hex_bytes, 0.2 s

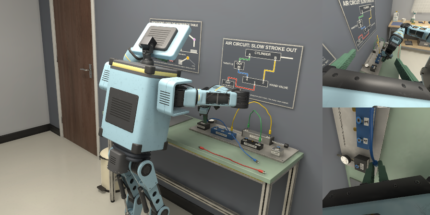R 308 697 1908, 13 94 31, -34 34 -88, 12. L 66 315 2085, 87 32 -38, -47 26 -85, 110. Base. Camera 812, 1 31 95, 100 -2 0

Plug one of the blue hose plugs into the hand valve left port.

98A72C853750A9D692FFF800800800800800800000800800800
